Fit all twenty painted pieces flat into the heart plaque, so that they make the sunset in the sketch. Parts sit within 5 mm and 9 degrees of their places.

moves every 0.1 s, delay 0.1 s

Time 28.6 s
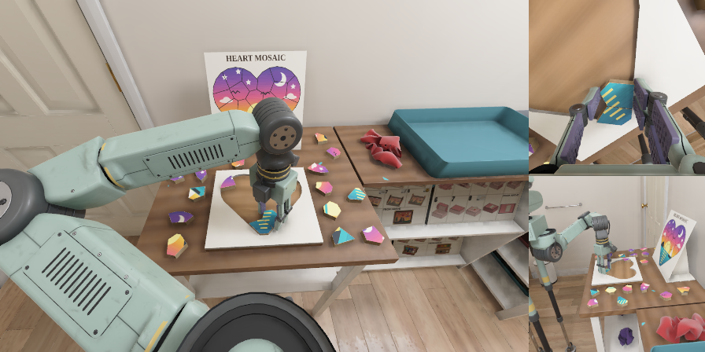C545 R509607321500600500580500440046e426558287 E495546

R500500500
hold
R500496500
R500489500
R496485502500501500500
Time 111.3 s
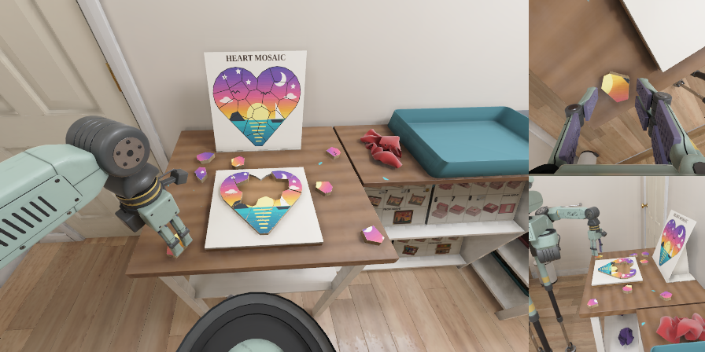C545 R453605303500600500586500449052e424546218 E495546

hold
R500500500
hold
R500503501500501500500
R500508503500503500500
R499510503
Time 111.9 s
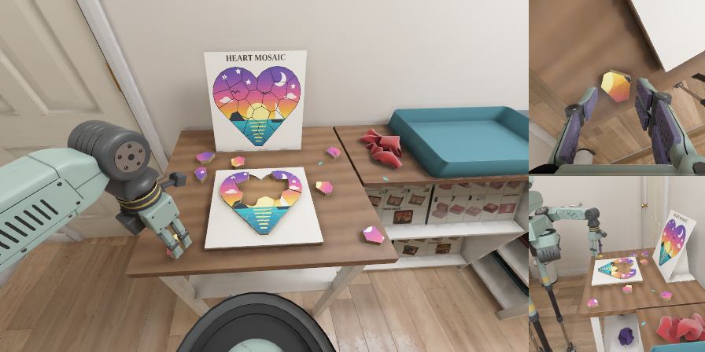C545 R453606303499600500587500450052e424546218 E495546

R500509502
R500507500500501500500
hold
hold
R500500500500500500487
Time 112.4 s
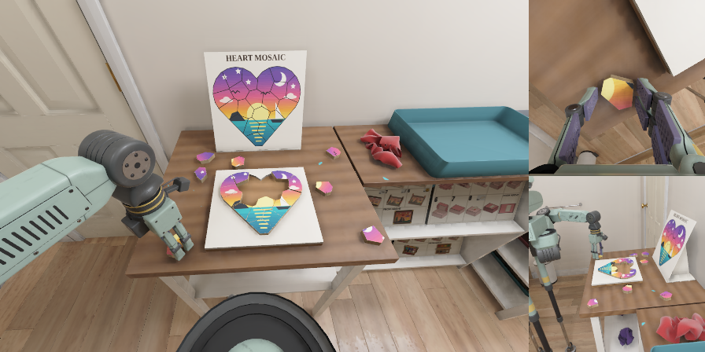C545 R453610304500600499585500448052e423548219 E495546

hold
hold
hold
hold
hold
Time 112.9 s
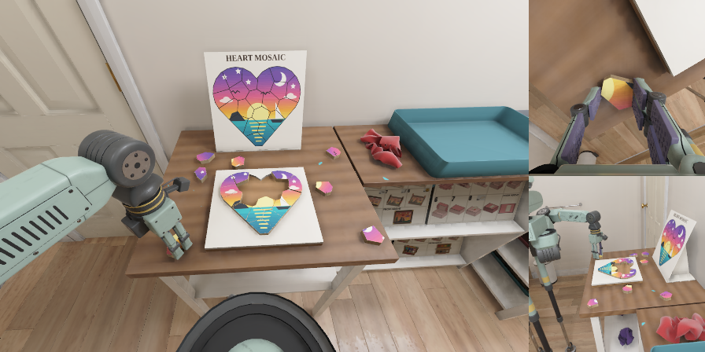C545 R453610304500600499585500448043e423548219 E495546

R500500500500500500496
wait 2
R500490500
R501481501
R503477502500504500500
R505478504500511500500
R510483508500520500500
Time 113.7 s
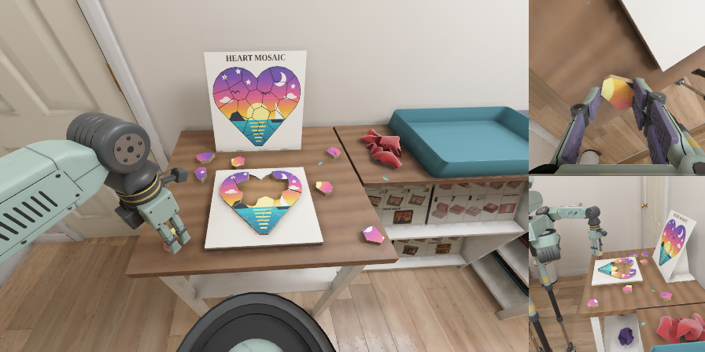C545 R454602305499600500583500444043e424546219 E495546

R516488512500529499500
R521494515500537499500
R523498517500542500500
R523500518500543500500
R523500518500543500500e493510539
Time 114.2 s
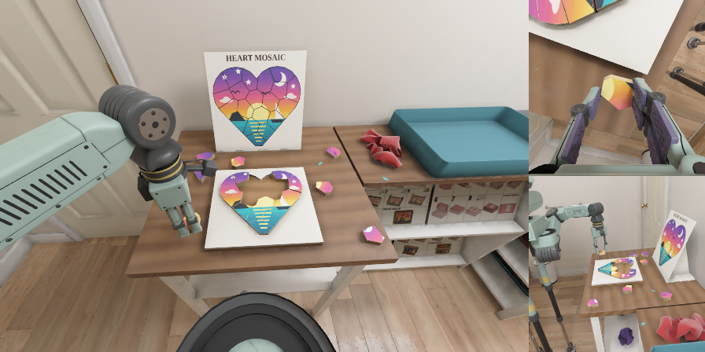C545 R464598312500600500532500405043e419549233 E495546

R524500517500544500500e495510539
R524500517500544500500e497512540
R524500518500544499500e502500534
R524500518500543499500e505495532
R524500517501544500500e505503536
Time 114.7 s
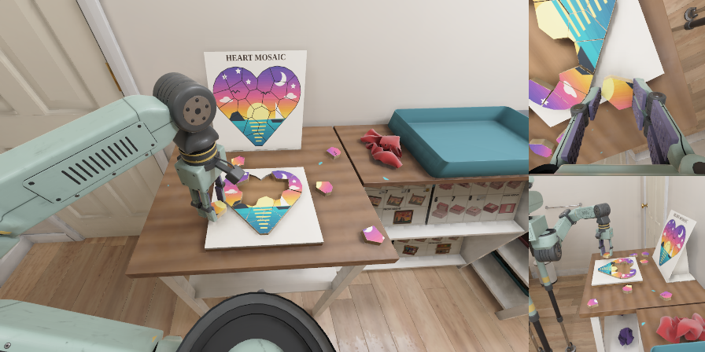C546 R477598322500600500451500413043e417553254 E495546

R524501517501544500500e505507536
R524500518500544500500e509496532
R523500517500543500500e510496530
R521499515500539500500
R518501513500533499500
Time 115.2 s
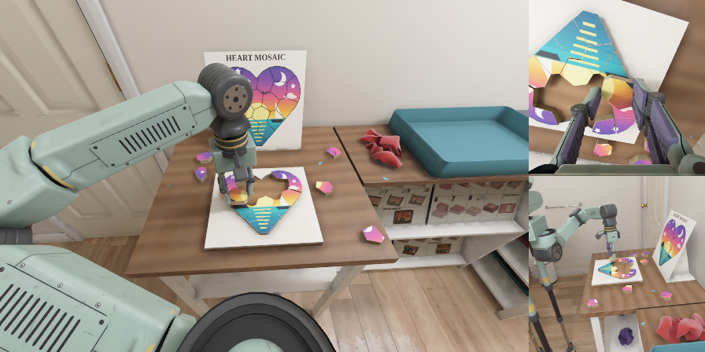C545 R489598331500600500403500476043e421553273 E495546

R513505509500524499500
R508509505501514500500e503500507
R503510503501507500500e502491498
R501508501e501490495
hold
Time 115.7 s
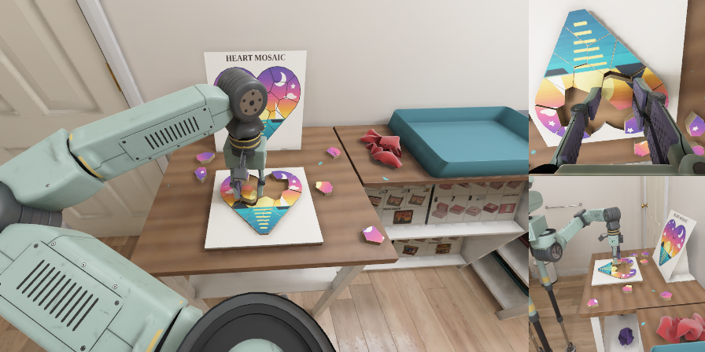C545 R494601335500600500400500508043e423555281 E495546

hold
R500500500
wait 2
R500501499
R500502499
R500503500
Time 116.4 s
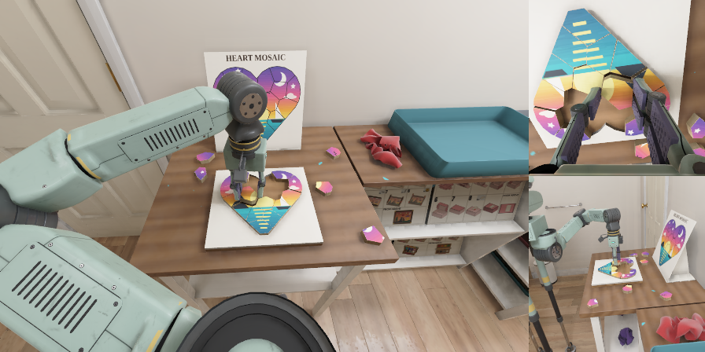C545 R495602335500600500400500508043e423554280 E495546

R500504500
R500506500
R500506500
R500504499
R500502498
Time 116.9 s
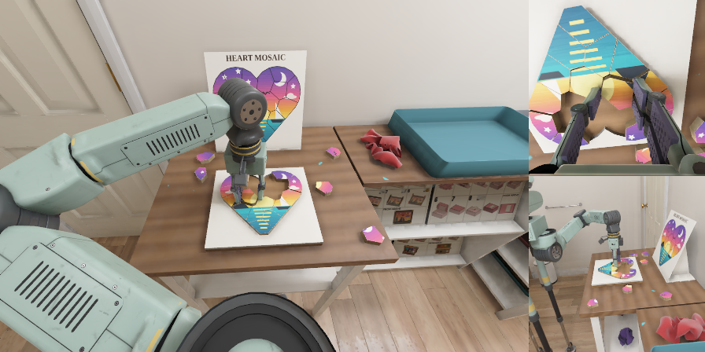C545 R495605335501600500400500508043e423555280 E495546

R499501498
R499501499
R500501500
hold
hold
hold
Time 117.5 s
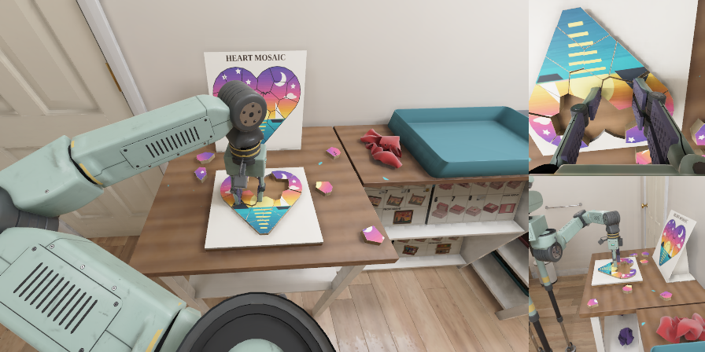C545 R494605334500600500400500508043e423555280 E495546

R500500500500500500514
R500500500500500500505
hold
hold
R500499500
R500492500
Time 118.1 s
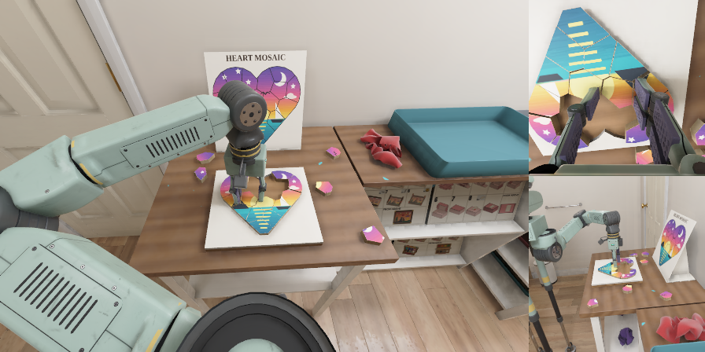C545 R494605334500600500400500508048e423555280 E495546

R501486500
R506488498500497500500
R514495496500492500504
R527498492500485500500
R538499488500479500500
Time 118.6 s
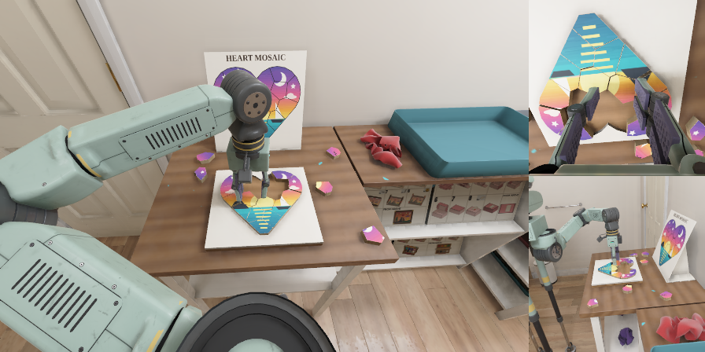C545 R498601333500600501400500503049e424552281 E495546

R548500485500474500500e523482528
R555501483500470500500e528493540
R558501482500468500500e533501547
R558500482500468499500e538502547
R556499483500468499500e542502544
